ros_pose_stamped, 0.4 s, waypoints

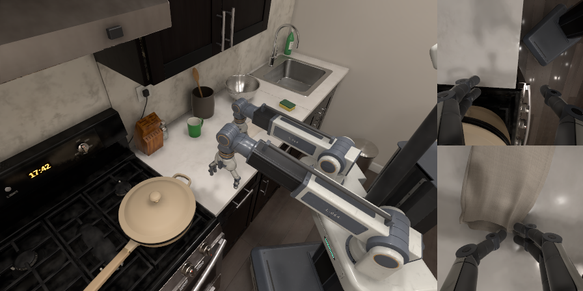R 368 -542 18, -6 -2 -100, -85 52 4, 11, tips 0 -14 145, 12 14 147, -12 13 147. L 502 -175 156, 1 -2 -100, -71 70 -2, 100, tips 0 59 145, 12 -58 147, -12 -58 147. Camera 610 447 952, -9 -71 -69, -99 11 2
right_pose: {position: {x: 0.3678, y: -0.5421, z: 0.0177}, orientation: {x: 0.490, y: -0.871, z: -0.008, w: 0.030}}
right_gripper: {position: 0.0106}
right_thumb: {thumb_x: 0.0000, thumb_y: -0.0143, thumb_z: 0.1451}
right_index: {index_x: 0.0115, index_y: 0.0139, index_z: 0.1467}
right_middle: {middle_x: -0.0115, middle_y: 0.0128, middle_z: 0.1469}
left_pose: {position: {x: 0.5023, y: -0.1748, z: 0.1560}, orientation: {x: -0.385, y: 0.923, z: -0.010, w: 0.003}}
left_gripper: {position: 0.1004}
left_thumb: {thumb_x: 0.0000, thumb_y: 0.0591, thumb_z: 0.1454}
left_index: {index_x: 0.0115, index_y: -0.0584, index_z: 0.1469}
left_middle: {middle_x: -0.0115, middle_y: -0.0583, middle_z: 0.1468}

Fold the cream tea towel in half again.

right_pose: {position: {x: 0.3623, y: -0.5390, z: 0.0163}, orientation: {x: 0.490, y: -0.871, z: -0.009, w: 0.031}}
right_gripper: {position: 0.0000}
right_thumb: {thumb_x: 0.0000, thumb_y: -0.0080, thumb_z: 0.1457}
right_index: {index_x: 0.0115, index_y: 0.0062, index_z: 0.1467}
right_middle: {middle_x: -0.0115, middle_y: 0.0033, middle_z: 0.1470}
left_pose: {position: {x: 0.5023, y: -0.1750, z: 0.1560}, orientation: {x: -0.385, y: 0.923, z: -0.010, w: 0.003}}
left_gripper: {position: 0.1005}
left_thumb: {thumb_x: 0.0000, thumb_y: 0.0593, thumb_z: 0.1453}
left_index: {index_x: 0.0115, index_y: -0.0585, index_z: 0.1470}
left_middle: {middle_x: -0.0115, middle_y: -0.0588, middle_z: 0.1469}
